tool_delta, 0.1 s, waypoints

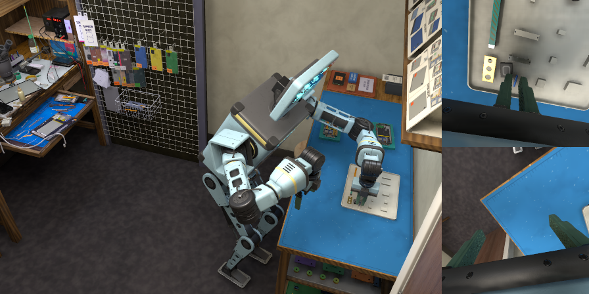R 338 1272 1188, 0 100 0, 61 0 79, 110. L 630 1452 1329, 0 100 0, 94 0 -35, 13. Base. Camera 2329, 0 65 76, 100 0 0

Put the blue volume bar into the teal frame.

R499499499 L499501499500500500491 B500500500
